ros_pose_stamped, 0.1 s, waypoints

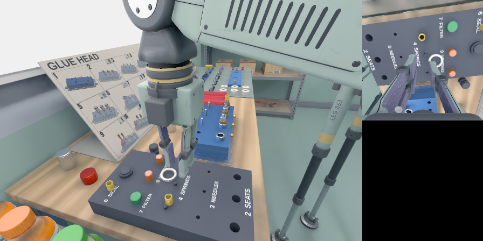R 737 -118 62, 0 0 -100, 61 -79 0, 21. Base. Camera 828 105 277, -37 -80 -48, -89 45 -6
pose: {position: {x: 0.7367, y: -0.1179, z: 0.0623}, orientation: {x: 0.946, y: 0.323, z: -0.002, w: 0.001}}
gripper: {position: 0.0210}
base: {forward: 0.0000, left: 0.0000, turn_left: 0.000}

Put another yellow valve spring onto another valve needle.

pose: {position: {x: 0.7727, y: -0.0913, z: 0.0447}, orientation: {x: 0.946, y: 0.325, z: 0.001, w: 0.001}}
